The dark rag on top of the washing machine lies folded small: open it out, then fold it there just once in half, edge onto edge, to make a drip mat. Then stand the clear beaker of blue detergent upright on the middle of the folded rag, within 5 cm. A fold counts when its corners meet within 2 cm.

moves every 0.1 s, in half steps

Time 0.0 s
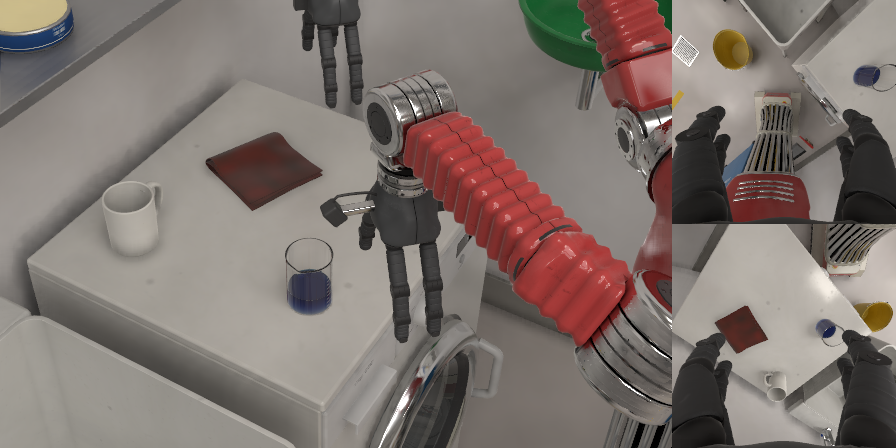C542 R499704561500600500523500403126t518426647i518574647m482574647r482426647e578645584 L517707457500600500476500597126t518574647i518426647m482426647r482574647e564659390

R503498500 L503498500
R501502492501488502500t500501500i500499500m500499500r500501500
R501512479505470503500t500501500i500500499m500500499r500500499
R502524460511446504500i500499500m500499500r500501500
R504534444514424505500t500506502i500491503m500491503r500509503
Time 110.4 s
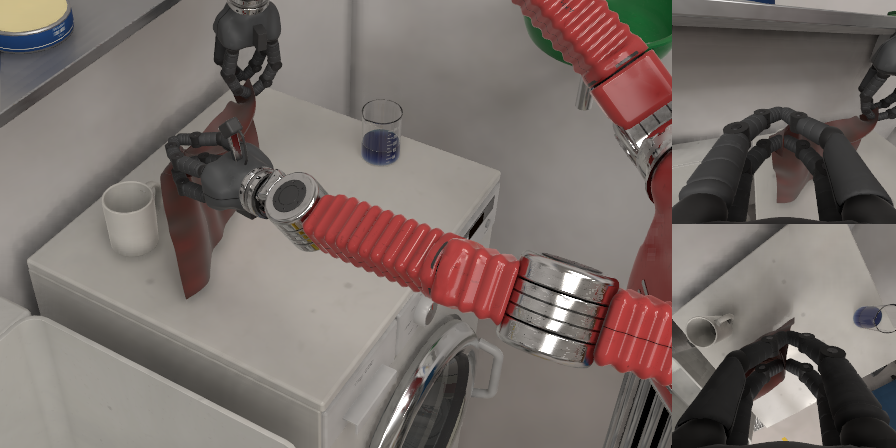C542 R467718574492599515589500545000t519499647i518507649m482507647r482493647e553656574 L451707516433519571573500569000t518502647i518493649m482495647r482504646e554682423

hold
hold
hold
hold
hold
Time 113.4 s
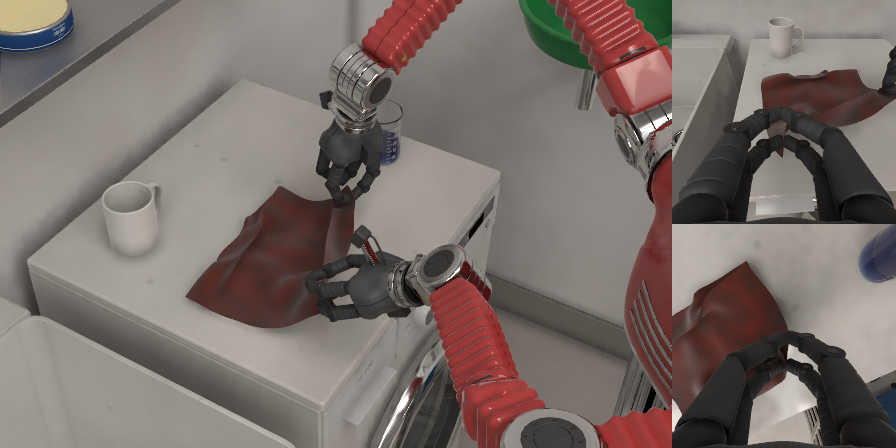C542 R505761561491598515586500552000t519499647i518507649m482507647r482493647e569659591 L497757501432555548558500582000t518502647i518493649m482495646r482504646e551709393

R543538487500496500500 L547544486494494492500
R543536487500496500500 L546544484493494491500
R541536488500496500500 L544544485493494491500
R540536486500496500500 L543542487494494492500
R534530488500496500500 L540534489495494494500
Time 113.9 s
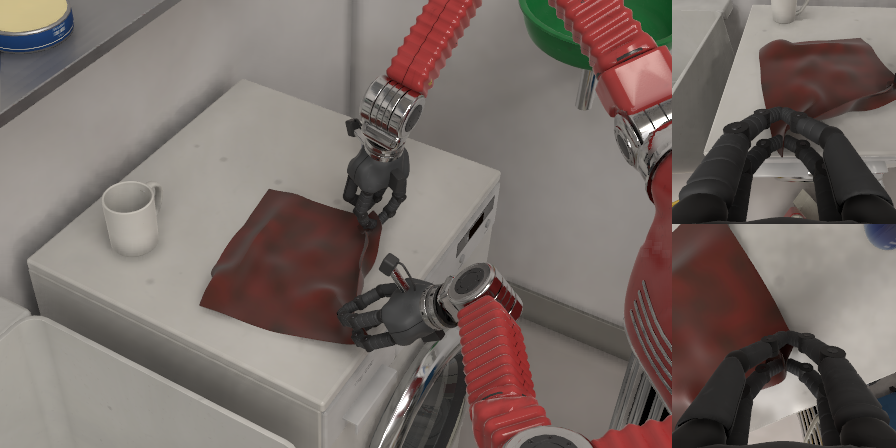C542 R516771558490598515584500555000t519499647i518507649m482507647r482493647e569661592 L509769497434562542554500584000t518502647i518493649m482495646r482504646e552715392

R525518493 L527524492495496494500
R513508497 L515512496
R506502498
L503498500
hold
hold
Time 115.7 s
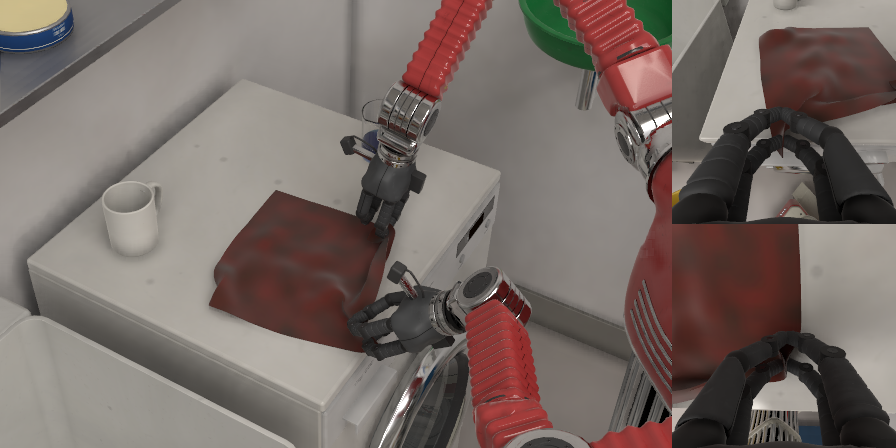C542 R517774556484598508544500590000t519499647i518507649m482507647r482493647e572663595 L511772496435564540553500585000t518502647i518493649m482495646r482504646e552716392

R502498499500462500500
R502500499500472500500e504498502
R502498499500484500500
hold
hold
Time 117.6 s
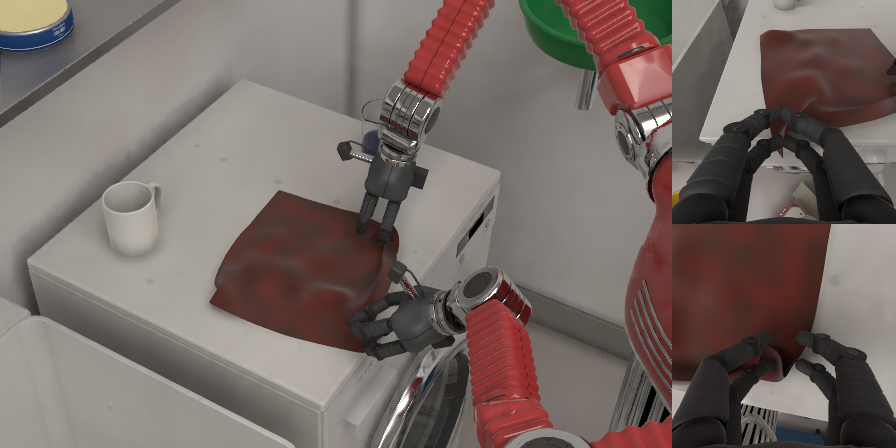C542 R517774555483598505528500596026t519479647i518521646m482521647r482479646e573663596 L511771496435564540553500585000t518502647i518493649m482495646r482504646e552716392

R526496495t500499500i500501500m500501500r500499500
R542496492
R551494491t500499500i500502500m500502500r500498500
R554488488t500497500i500503500m500503500r500497500
R547476489t500499500i500501500m500501500r500499500
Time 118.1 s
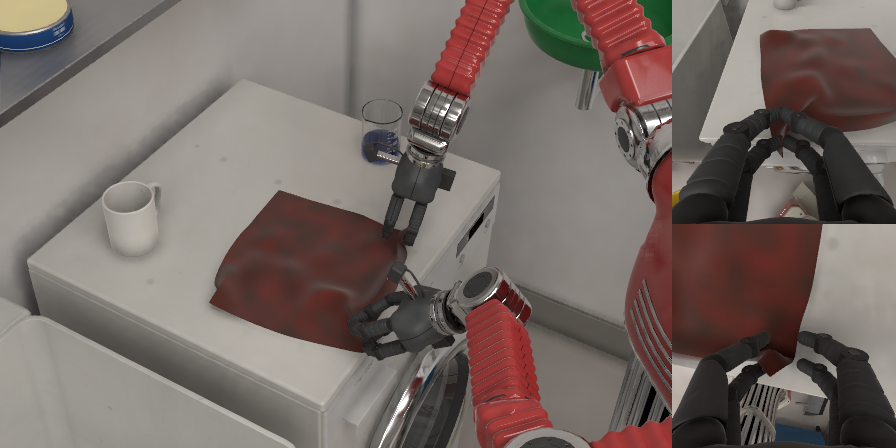C542 R529773553482598505528500596031t519477647i518523647m482523647r482477647e578660596 L511771496435564540553500585000t518502647i518493649m482495646r482504646e552716392

R534464488t500496500i500504500m500504500r500496500
R520454487t500499500i500501500m500501500r500499500e528462483
R501450489t500496500i500505500m500505500r500495500e522466483
R489450489t500499500i500501500m500501500r500499500e517474486
R484456492t500496500i500504500m500504500r500496500e513482490
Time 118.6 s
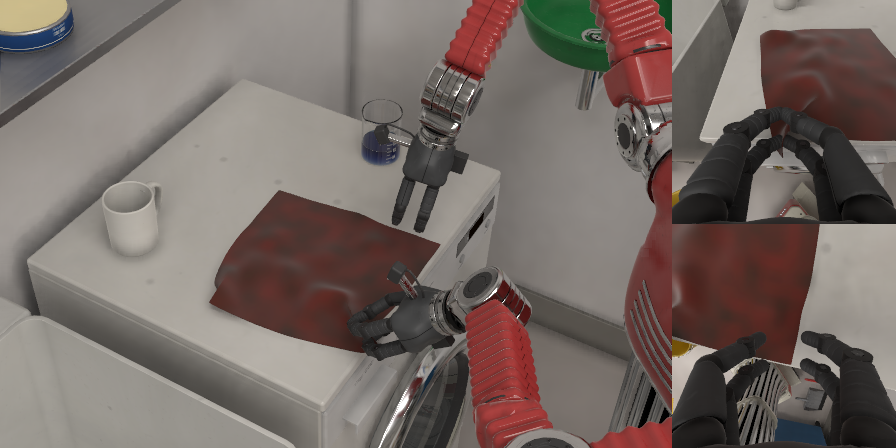C542 R530761550482598505528500596038t519473647i518527647m482527647r482473647e585652593 L511771496435564540553500585000t518502647i518493649m482495646r482504646e552716392

R488468494e508488494
R495482497e503494498
hold
hold
R500498500
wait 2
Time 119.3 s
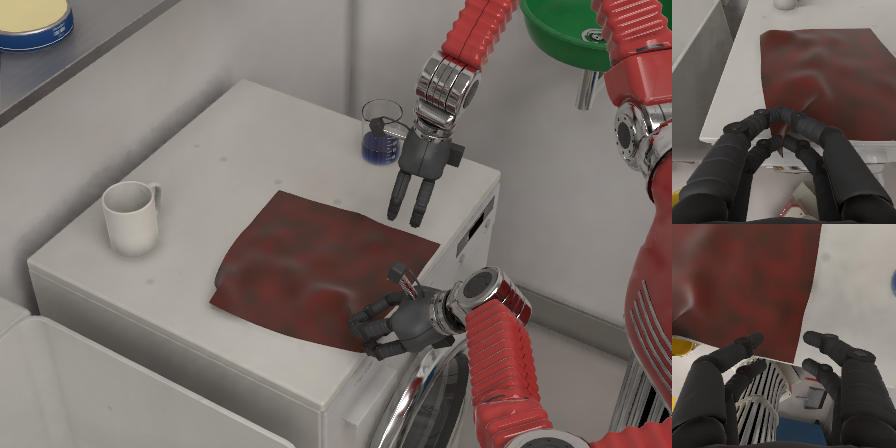C542 R529758549483598505528500596043t519470647i518530647m482530647r482470647e586650592 L511771496435564540553500585000t518502647i518493649m482495646r482504646e552716392

hold
Li500546463
Lt500475483i500540470m500534475r500466475
Lt500494493i500518487m500514490r500487490
Lt500513499i500493497m500491499r500510499
Lt500516500i500486499m500485501r500515501
Lm500483502r500517502
Li500490501m500489501r500511501
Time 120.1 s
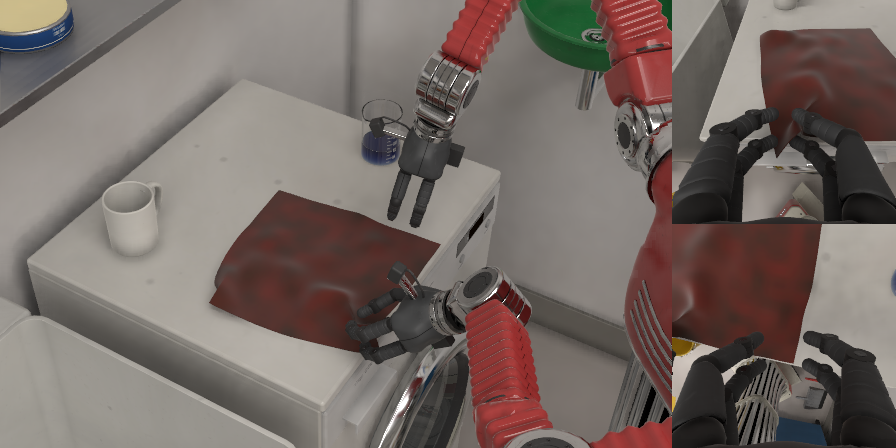C542 R529758549483598505528500596043t519470647i518530647m482530647r482470647e586650592 L511771496435564540553500585018t518518647i518484647m482483646r482517646e552716392

Lm500497500r500503500
Lt500501500
hold
hold
L512498493t500501500i500499500m500499500r500501500
L526496485502498499500t500502500i500498500e503498485
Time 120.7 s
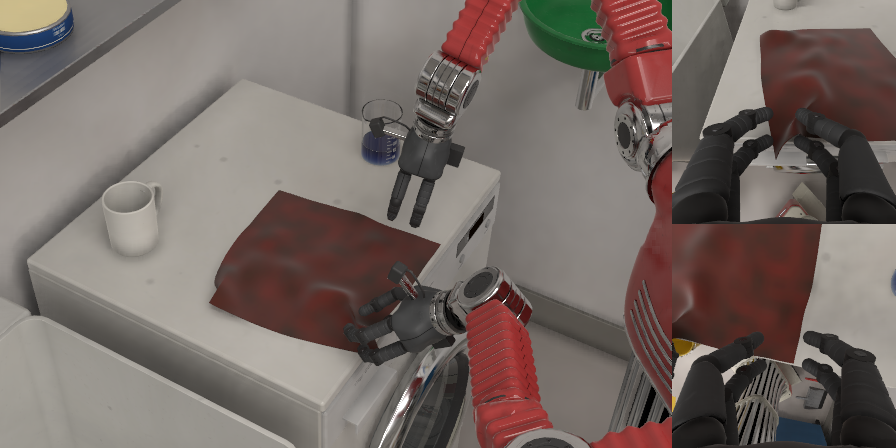C542 R529758549483598505528500596043t519470647i518530647m482530647r482470647e586650592 L512771496435564540553500585025t518520647i518480647m482480646r482520646e552716392

L541494475505494496500t500503500i500497500m500497500r500503500e506504478
L548492470511488491500t500501500i500498500m500499500r500501500e508512471
L545492473524474481500t500504500i500496500m500496500r500504500e512534470
L536488477536458472500t500502500i500499500m500498500r500502500e516550475
L530488484542450467500t500505500i500496500m500495500r500505500e518558484
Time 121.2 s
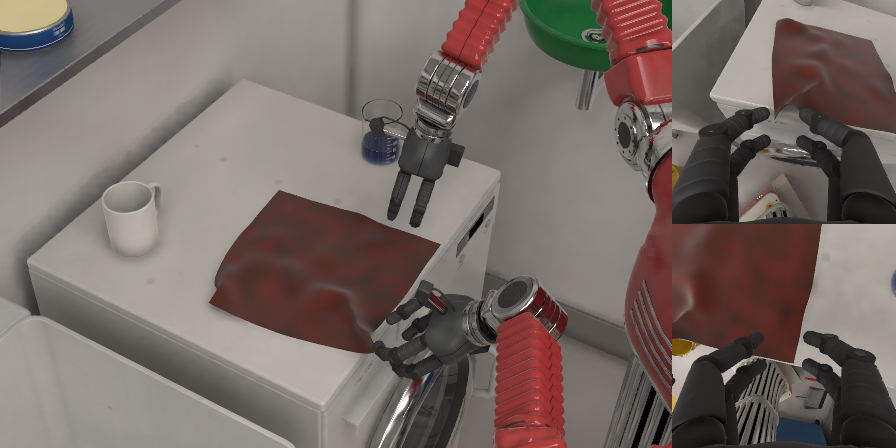C542 R529758549483598505528500596043t519470647i518530647m482530647r482470647e586650592 L523770489436566539535480592033t518525647i518476647m482476646r482524647e555722385

L524490489544450465500t500501500i500499500m500499500r500501500
L516488495545448467500t500504500i500496500m500496500r500504500
L508490497544448468500t500501500i500498500m500499500r500502500
L503490500545448470500t500503500i500496500m500497500r500504500
L498490504545448470500t500501500i500498500r500501500
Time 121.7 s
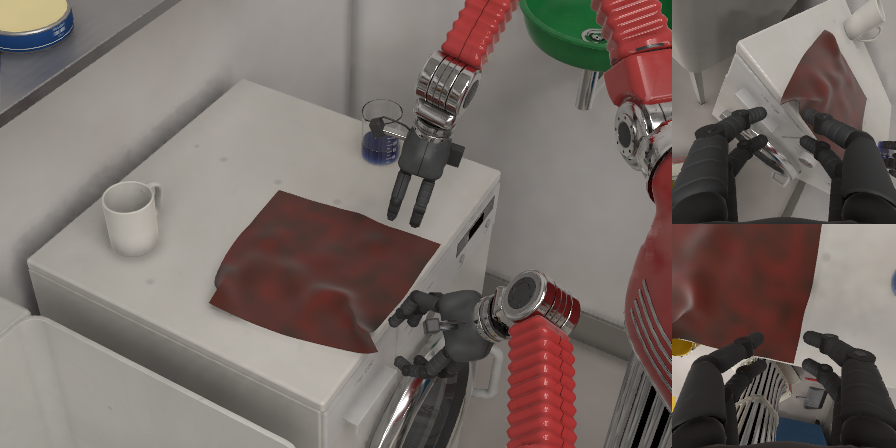C542 R529758549483598505528500596043t519470647i518530647m482530647r482470647e586650592 L526768488438569537482441579040t518528647i518472647m482472647r482528647e560738385

L497490505545446470500t500502500i500497500m500497500r500502500
L497492505544448468500i500499500
L497492505536458474500t500502500i500498500m500498500r500502500
L497494502525470483500
L498496501514482492500
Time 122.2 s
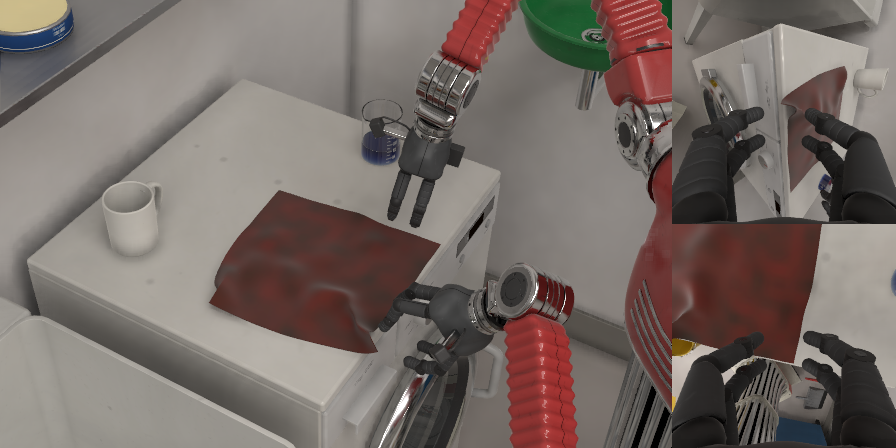C542 R529758549483598505528500596043t519470647i518530647m482530647r482470647e586650592 L525766489440571537442430541046t518531647i518469647m482469647r482530647e565751390

hold
L501496502
hold
hold
hold
L492504499
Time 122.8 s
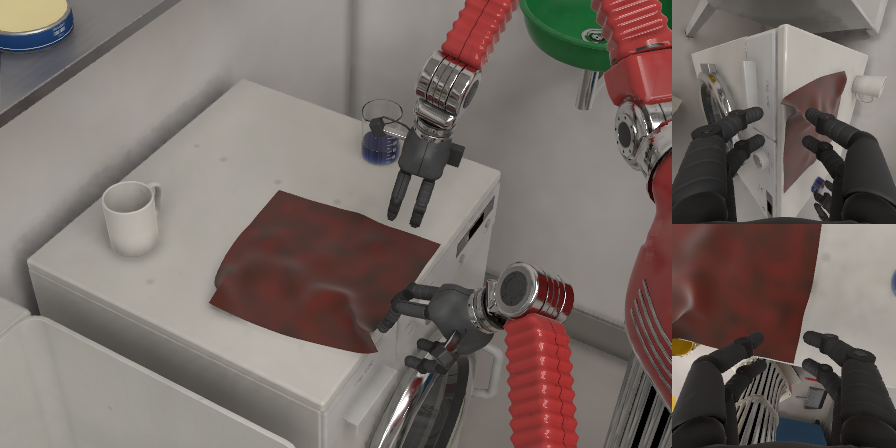C542 R529758549483598505528500596043t519470647i518530647m482530647r482470647e586650592 L525766489440571536440430537046t518531647i518469647m482469647r482531647e565752390

L479512496
L467520493
L458526492
L454530493e502500486
L459530494
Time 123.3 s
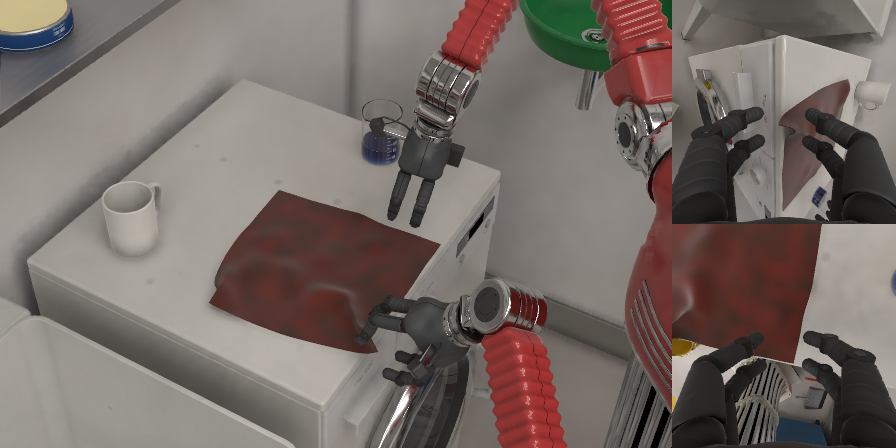C542 R529758549483598505528500596043t519470647i518530647m482530647r482470647e586650592 L516772487440571536439430537046t518531647i518469647m482469647r482531647e566752388

L472528497
L487528500
L495530504
L498530504
L498522504
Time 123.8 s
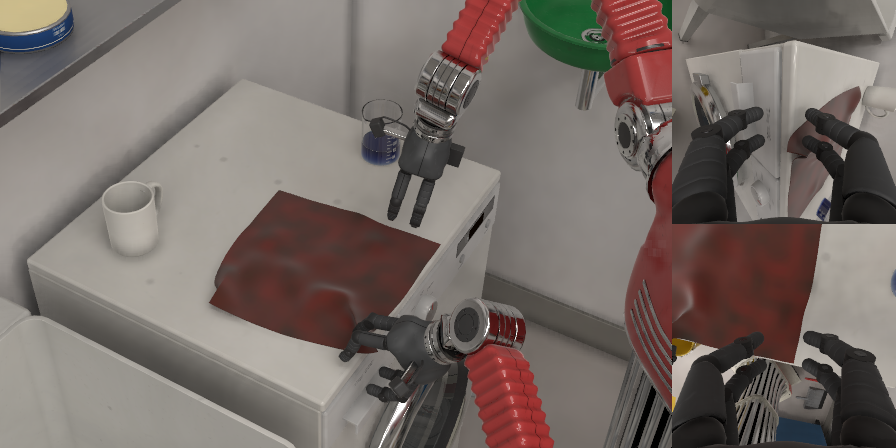C542 R529758549483598505528500596043t519470647i518530647m482530647r482470647e586650592 L512780487440571536440430537046t518531647i518469647m482469647r482531647e568754388

L500516503
hold
hold
hold
L500498500
L498498497
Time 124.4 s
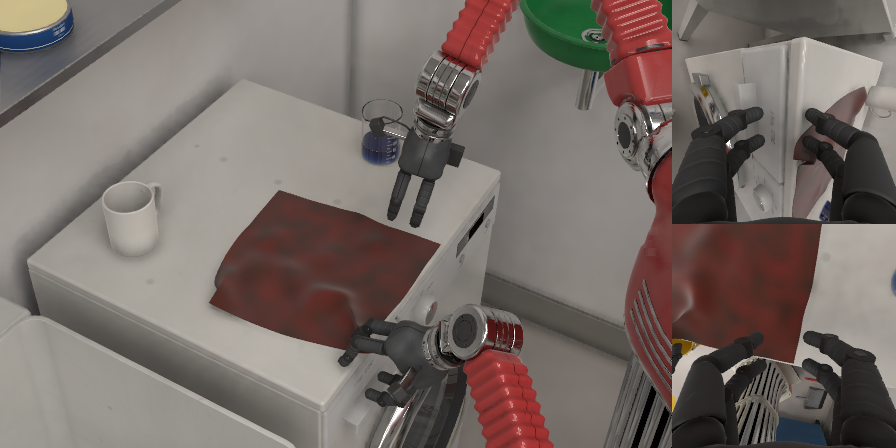C542 R529758549483598505528500596043t519470647i518530647m482530647r482470647e586650592 L511783488440571536440429537046t518531647i518469647m482469647r482531647e568755388

L494498489
L488498481
L483496475
L482498474
L486498478
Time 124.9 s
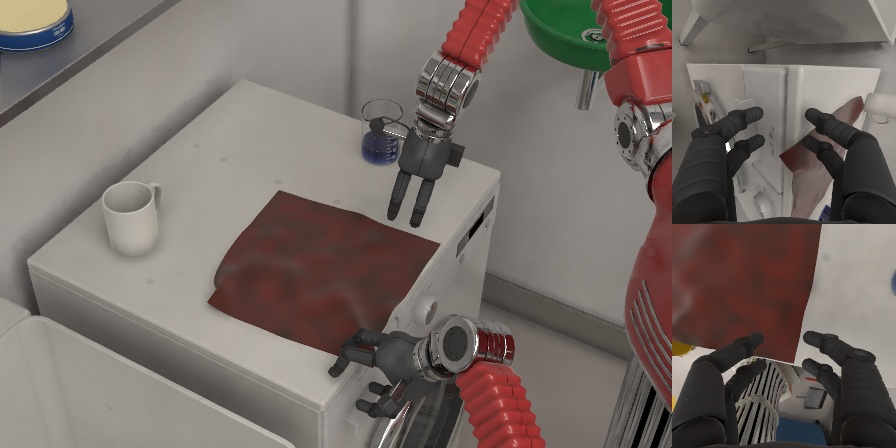C542 R529758549483598505528500596043t519470647i518530647m482530647r482470647e586650592 L508783482440571536440429537046t518531647i518469647m482469647r482531647e569754384

L492498486
hold
hold
hold
L503488500
L507478502
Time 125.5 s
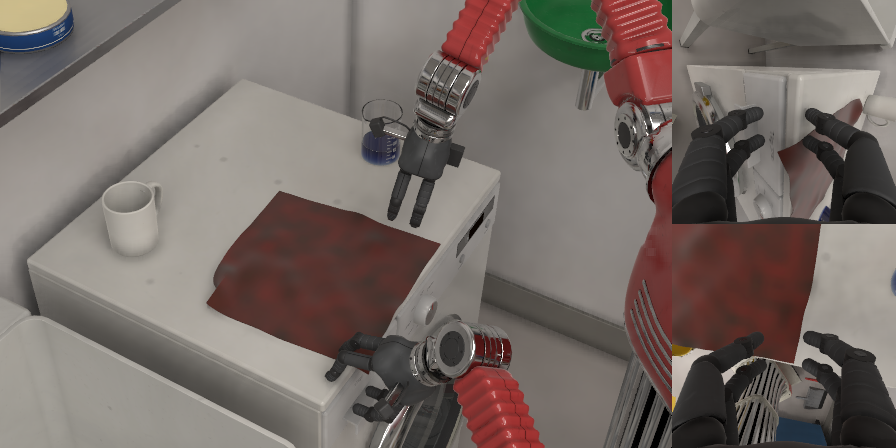C542 R529758549483598505528500596043t519470647i518530647m482530647r482470647e586650592 L507782481440571536440430537046t518531647i518469647m482469647r482531647e569754383

L516472508
L525472513
L532476518
L534480521
L533486520
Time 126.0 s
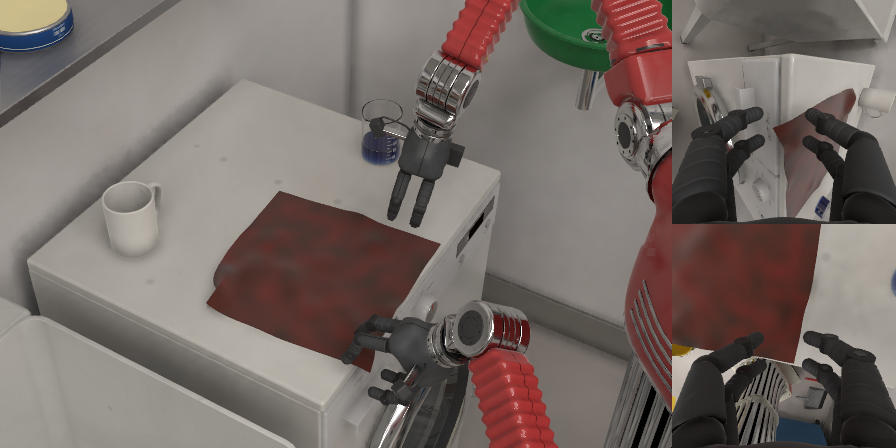C542 R529758549483598505528500596043t519470647i518530647m482530647r482470647e586650592 L513777484440571537440429537046t518531647i518469647m482469647r482531647e568753385

L524490514
L513494507
hold
hold
hold
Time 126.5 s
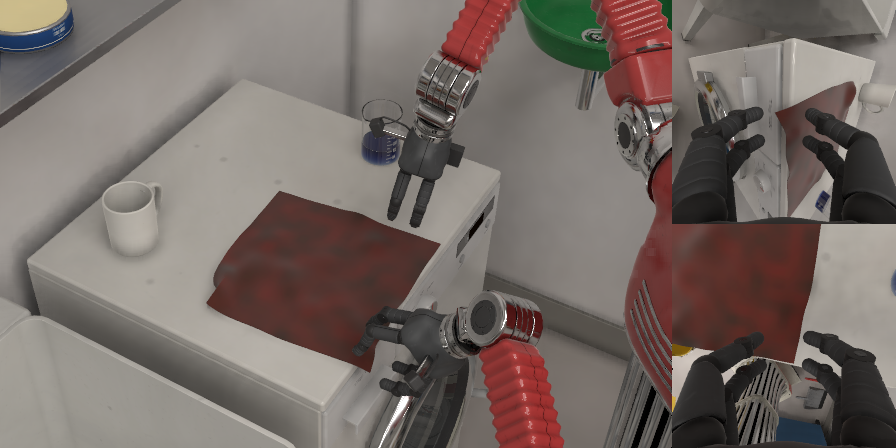C542 R529758549483598505528500596043t519470647i518530647m482530647r482470647e586650592 L516776486440571536440429537046t518531647i518469647m482469647r482531647e568754387

R484494490498490501500
R463490476500478503500
R439488461499466506500
R422486452501458507500e442516487
R413482444501452507500e434516481
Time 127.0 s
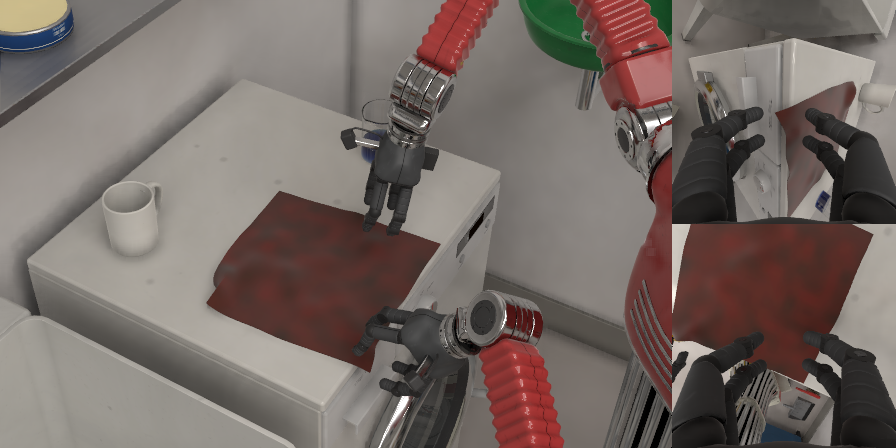C542 R515756541479598500502500600043t519470647i518530647m482530647r482470647e578653591 L516776486440571536440429537046t518531647i518469647m482469647r482531647e568754387

R412482442501450507500e435514475
R413488444498450507500e436518474
R414494445496450508500
R413504444496448508500
R416516444496448508500
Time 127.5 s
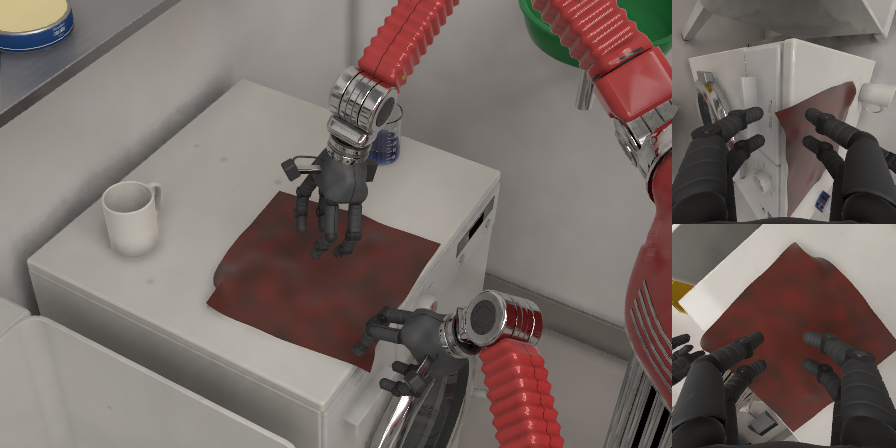C542 R493755525476596489458501591043t519470647i518530647m482530647r482470647e560658583 L516776486440571536440429537046t518531647i518469647m482469647r482531647e568754387

R416526444495448507500
R417530446493448508500
R414532445493446508500
R418530447493448508500
R433526456495458507500
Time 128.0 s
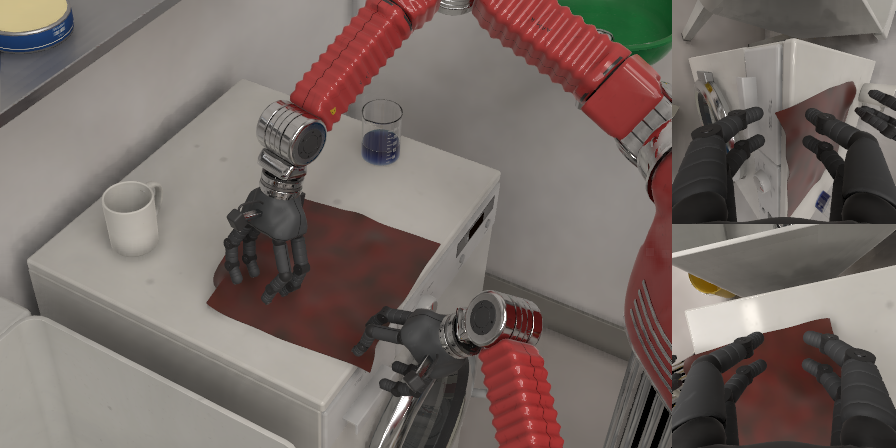C542 R472764511480595474423501563043t519470647i518530647m482530647r482470647e543672574 L516776486440571536440430537046t518531647i518469647m482469647r482531647e568754387

R453518469497470505500
R475508481498482504500
R492500493
hold
hold
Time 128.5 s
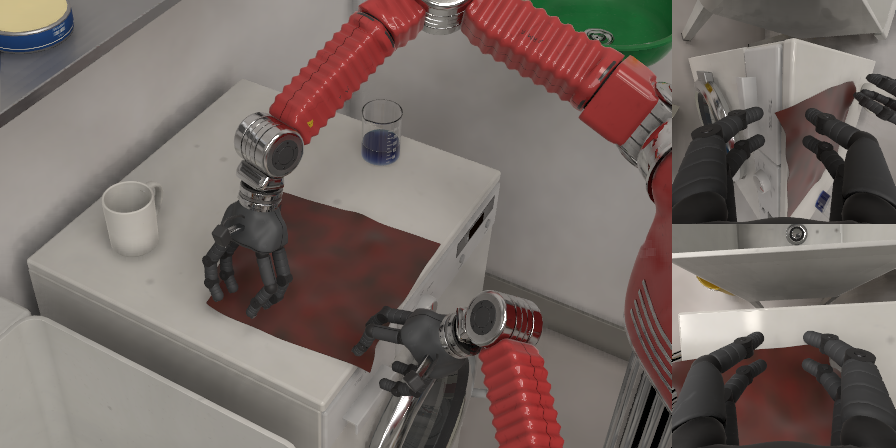C542 R467766507482594471416500554043t519470647i518530647m482530647r482470647e538677570 L516776486440571536440429537046t518531647i518469647m482469647r482531647e568754387

hold
hold
R501506502
R502516503
R501530504
R502538506
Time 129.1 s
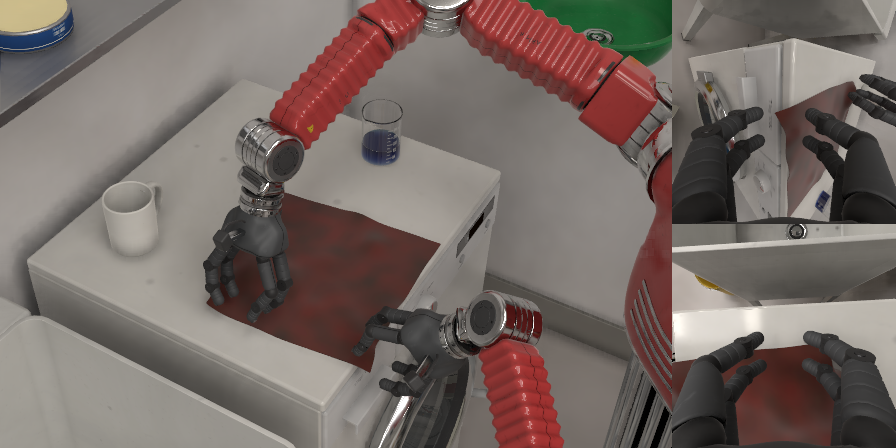C542 R467769508482594471416501555043t519470647i518530647m482530647r482470647e537679570 L516776486440571536440430537046t518531647i518469647m482469647r482531647e568754387

R502534506
R502524503
R501510502
hold
hold
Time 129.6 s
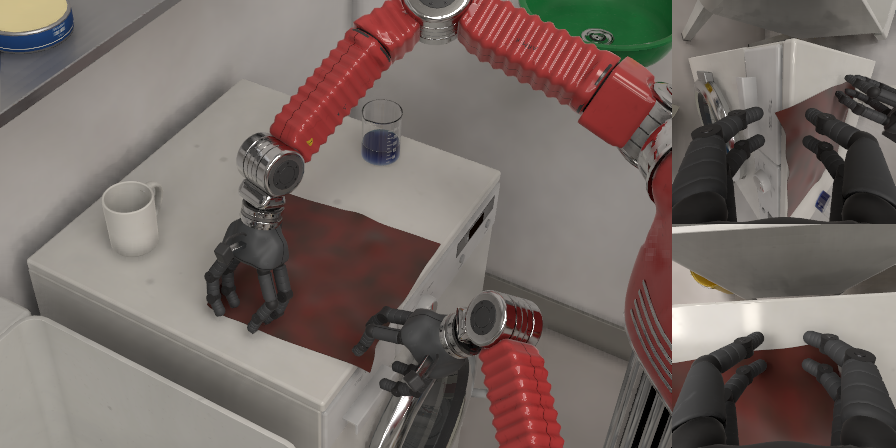C542 R467775508481594471416500555043t519470647i518530647m482530647r482470647e536681569 L516776486440571536440429537046t518531647i518469647m482469647r482531647e568754387

Rt500504500i500496500m500497500r500504500
Rt500508500i500493500m500493500r500507500
Rt500506500m500490500r500510500
Rt500506500i500495500m500495500r500505500
Rt500504500i500495500m500495500r500505500
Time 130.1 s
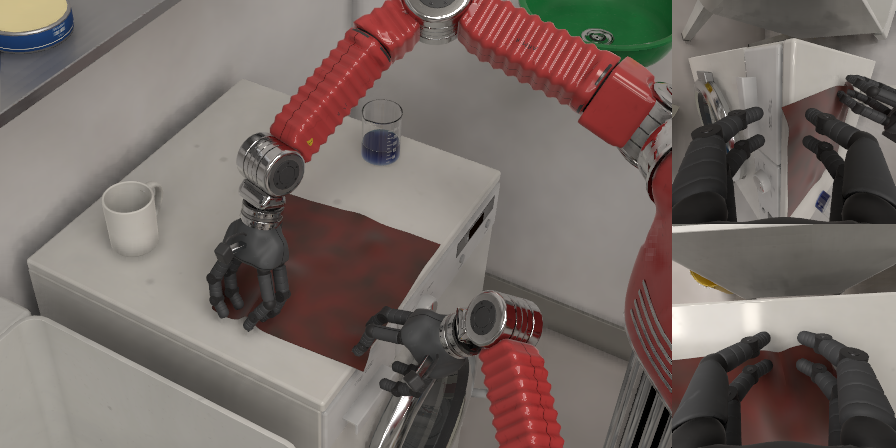C542 R467775508481594471416500555028t519479647i518523647m482522646r482478647e536681569 L516776486440571536440430537046t518531647i518469647m482469647r482531647e568754387

Rt500504499i500495499m500496499r500505499
Rt500510496i500486495m500485495r500515495
Rt500501500i500499500m500498500r500501500
Rt500501501i500499501m500498501r500501501
Rt500500502i500500503m500501503r500500503
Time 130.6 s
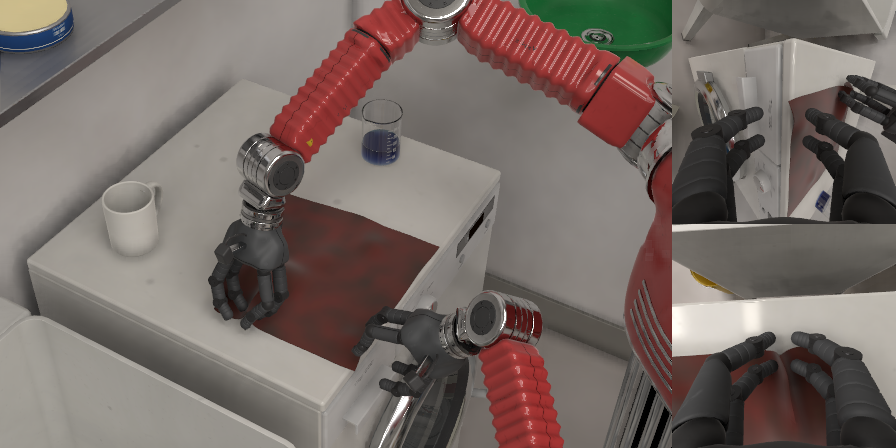C542 R467775508482594471416500555017t519484646i518516646m482515645r482485646e536681569 L516776486440571536440430537046t518531647i518469647m482469647r482531647e568754387

Rt500503500m500498501r500502501
Rt500505500i500496500m500497500r500504500
Rt500505500i500494500m500496500r500505500
Ri500494499m500496500
Rt500504500i500495500m500496500r500505500
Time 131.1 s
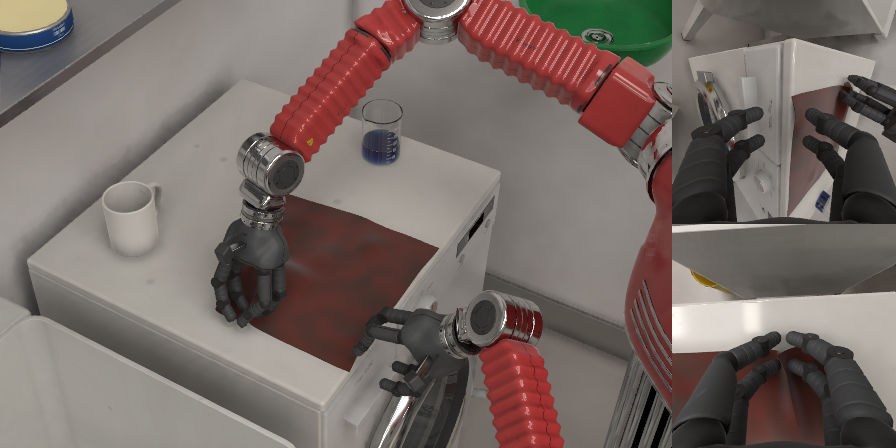C542 R467775508482594471416500555003t519490646i518509647m482511646r482489647e536681569 L516776486440571536440429537046t518531647i518469647m482469647r482531647e568754387

Rt500504500i500495500m500496500r500505500
Rt500504500i500495500m500495500r500505500
Rt500504500i500495500m500495500r500506500
Rt500505500i500494500m500494500r500506500
Rt500506499i500493499m500494499r500507499
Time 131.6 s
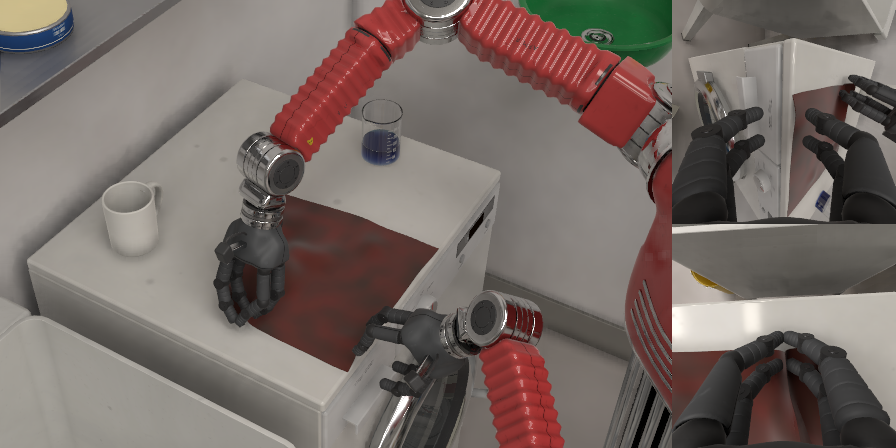C542 R467775508482594471416500555000t519494648i518506649m482509648r482492648e536681569 L516776486440571536440429537046t518531647i518469647m482469647r482531647e568754387

Rt500506499m500493499r500508498
Rt500507497i500488495m500490496r500511495
Rt500517491i500474486m500476488r500525487
Rt500527483i500461473m500463475r500538474
R500496500t499532477i500454463m500456466r500545465
R501484502t499531478
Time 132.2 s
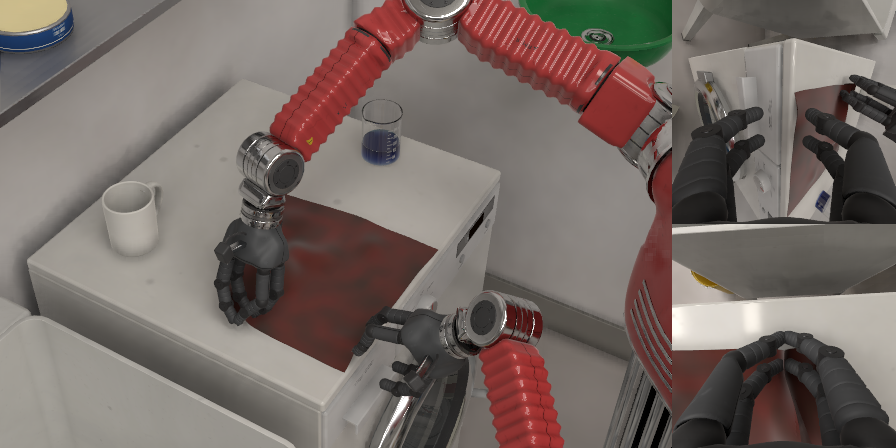C542 R467774508482594471416501555000t519497647i518506649m482506647r482494647e536681569 L516776486440571536440430537046t518531647i518469647m482469647r482531647e568754387

R501468502
R502452499t500530479m500458467
R502450499
R502458499
R501474502
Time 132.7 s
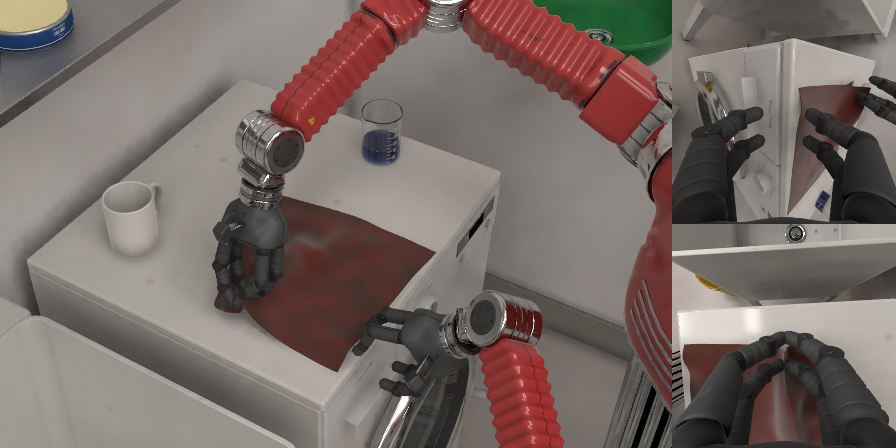C542 R467765508481594471416500555000t519497646i518506649m482506647r482494647e538677571 L516776486440571536440429537046t518531647i518469647m482469647r482531647e568754387

hold
hold
hold
hold
hold
hold
hold
hold
R502496499
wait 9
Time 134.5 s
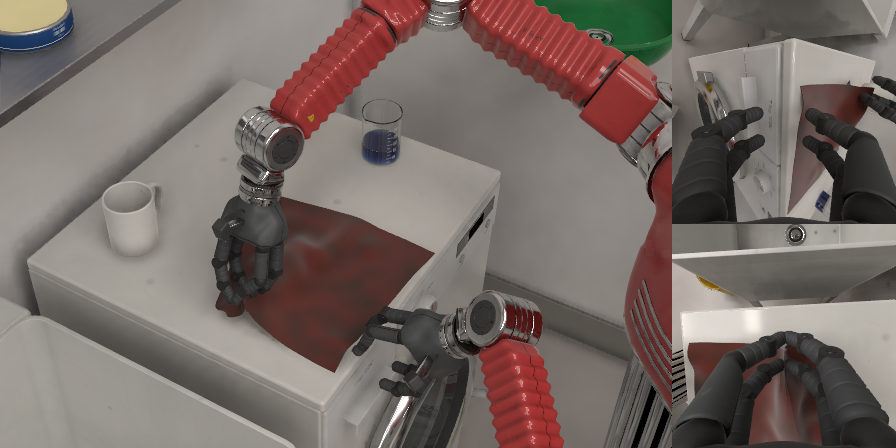C542 R467764508482594471416500555000t519497646i518506649m482506647r482494647e539676571 L516776486440571536440430537046t518531647i518469647m482469647r482531647e568754387

hold
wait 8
R503508500
R504518499
R503532498
R502538499
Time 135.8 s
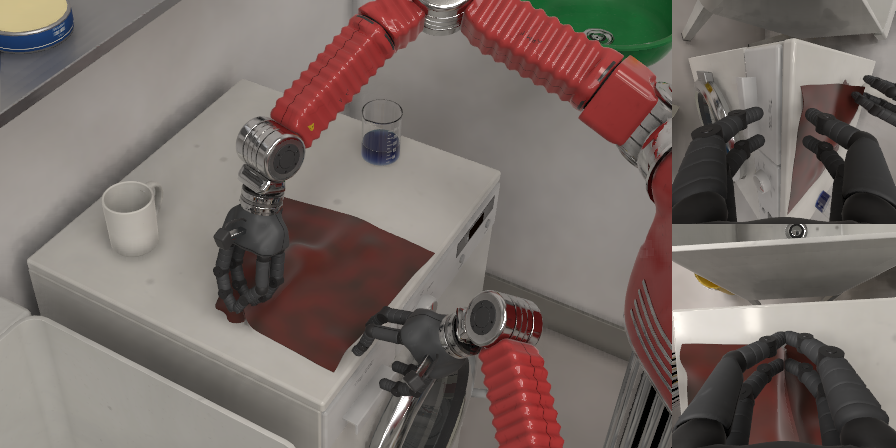C542 R467769508482594471416500555000t519497646i518506649m482506647r482494647e538678570 L516776486440571536440430537046t518531647i518469647m482469647r482531647e568754387

R492536503
R483528508
R477516510
R480506510
R488500507
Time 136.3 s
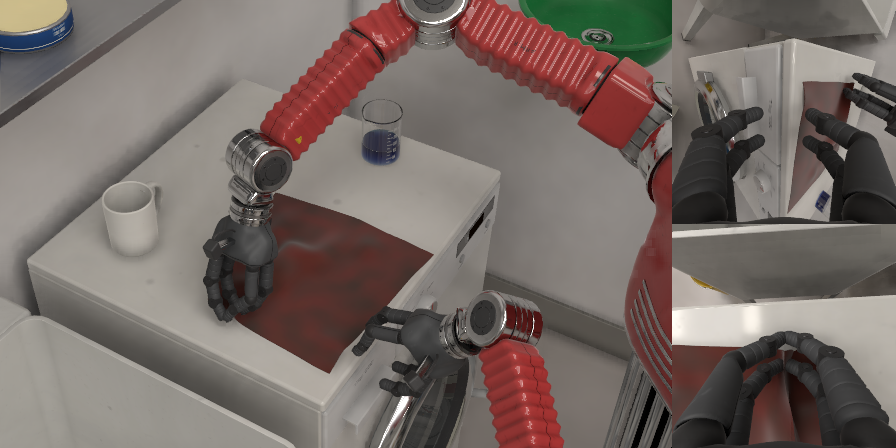C542 R463775510482594471416500555000t519497646i518506649m482506647r482494647e535682568 L516776486440571536440429537046t518531647i518469647m482469647r482531647e568754387

hold
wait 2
R503500500
R501500502t500528481i500457466m500460470r500541469
R500500503t500516490i500472481m500474484r500527483
R497502502t500503497i500491494m500491496r500509495
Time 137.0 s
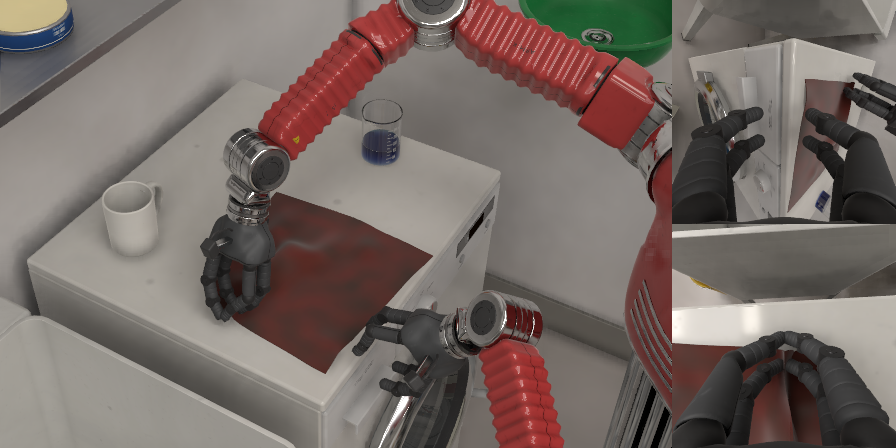C542 R462775510481594471416500555000t519496647i518505648m482507647r482493647e535683568 L516776486440571536440429537046t518531647i518469647m482469647r482531647e568754387

R497500502t500494500i500504498m500503500r500496499
R498500504t500498500i500501499m500500499r500500499
R497500505t500496500i500504499m500504499r500498499
R497500505i500503500m500503500
R495498504t500494500i500506500m500508500r500495499
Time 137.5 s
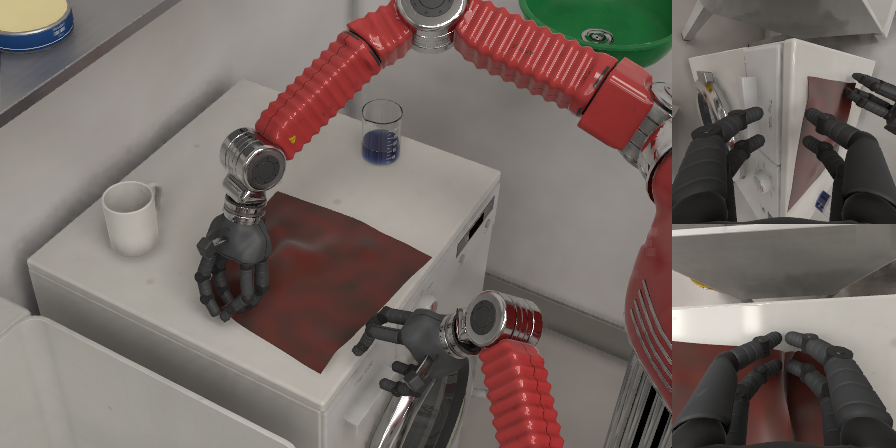C542 R461775511482594471416501555004t519490646i518510646m482509645r482490646e534684568 L516776486440571536440430537046t518531647i518469647m482469647r482531647e568754387

R495498504t500497500i500503500m500506501r500497500
R495498504t500495500i500505500m500509501r500494500
R495498504t500497500i500503500r500497500
R495498504t500494500i500506500m500510501r500495500
R495498504t500497500i500503500m500508501r500497500
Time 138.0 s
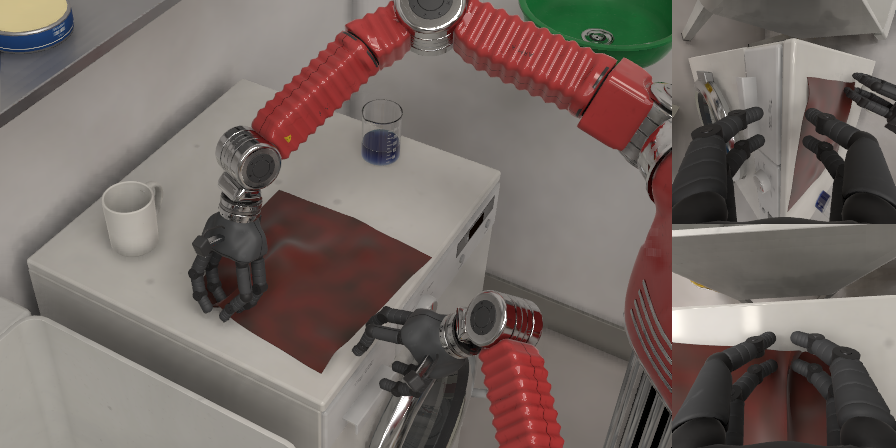C542 R459775512481594471416500555018t519483646i518516646m482518646r482483646e534685567 L516776486440571536440429537046t518531647i518469647m482469647r482531647e568754387

R495498504t500495500i500506500m500510501r500495500
R495498504t500497500i500504500m500508501
R495498504t500495500i500506500m500510501r500494500
Rt500493500i500508500m500513501r500492500
Rt500491500i500509500m500514501r500491501
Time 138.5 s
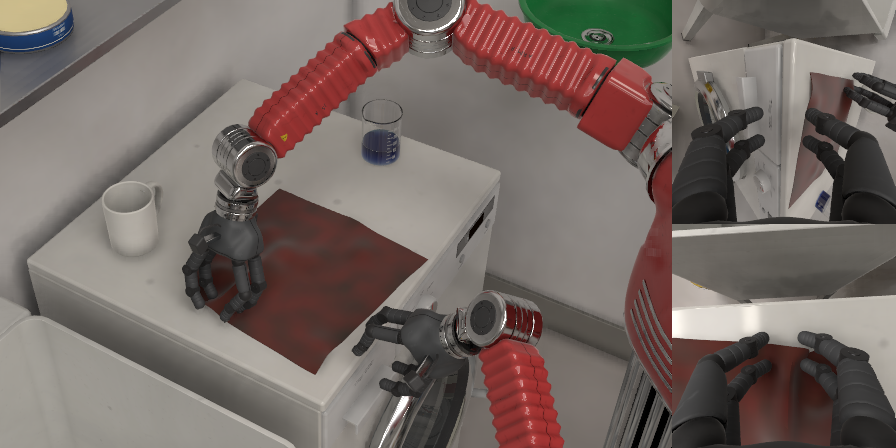C542 R458775513482594471416500555034t519475646i518525646m482529646r482475646e534685567 L516776486440571536440429537046t518531647i518469647m482469647r482531647e568754387

Rm500512501
hold
hold
R501500502m500503501
R501490502m500501501
R504470502m500499500
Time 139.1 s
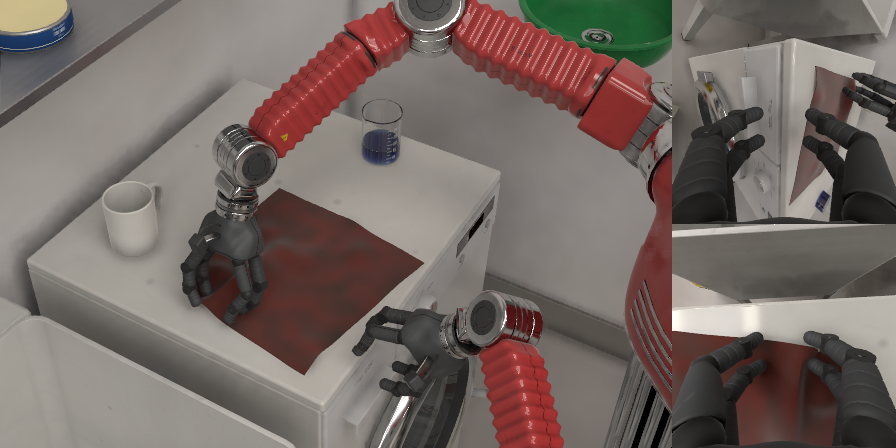C542 R458774513481594471416500555044t519470646i518530647m482537647r482470647e534685567 L516776486440571536440430537046t518531647i518469647m482469647r482531647e568754387

R514448505500506500500m500497500
R531434511500514500500m500494499
R553434519500526497500m500494500e542448538
R573448529503542495500e553442542
R588460535505552493500
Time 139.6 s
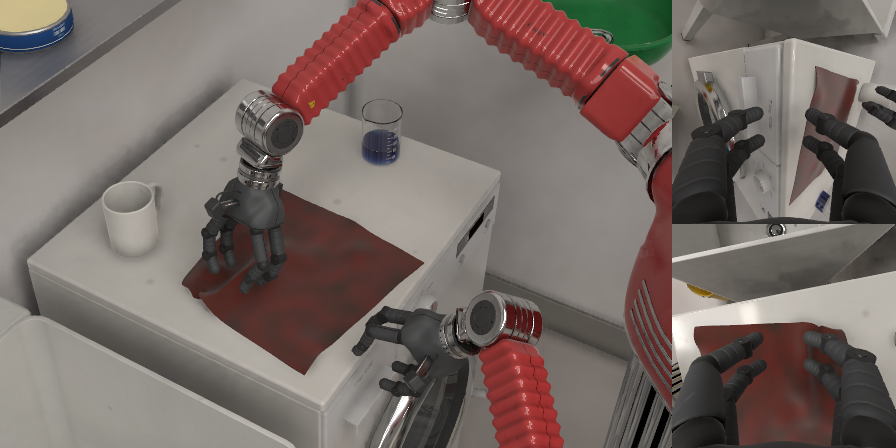C542 R467761517478594476428501569044t519470646i518530647m482531647r482470647e543673575 L516776486440571537440430537046t518531647i518469647m482469647r482531647e568754387

R594464536505554493500m500499500
R595468537505556493500
R592476537505556493500
R594486538504556492500
R596500539503556495500
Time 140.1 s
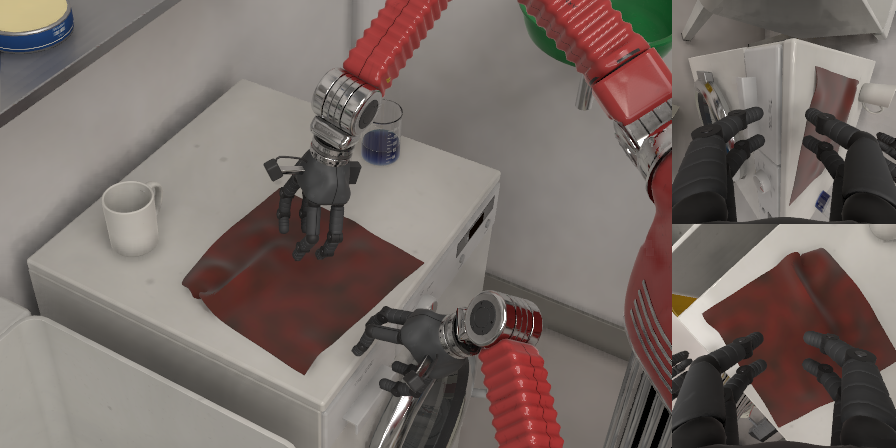C542 R491755527474596491469501595044t519470646i518530647m482530647r482470647e559658582 L516776486440571537440429537046t518531647i518469647m482469647r482531647e568754387

R595512540502556496500
R595520540500558497500
R592524540500558497500
R592524540500556497500
R584522536500552497500
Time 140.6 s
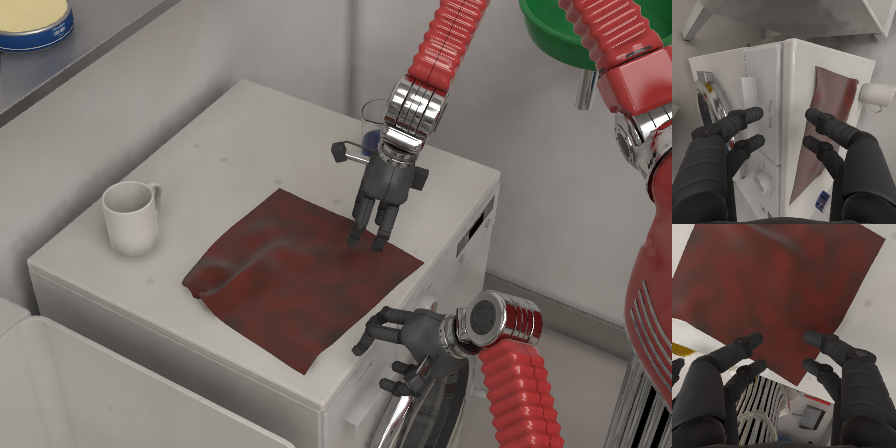C542 R515760538475597504519501598044t519470646i518530647m482530647r482470647e571652586 L516776486440571537440430537046t518531647i518469647m482469647r482531647e568754387

R568516528502540499500
R543510519502526499500
R520504510502514499500
hold
hold
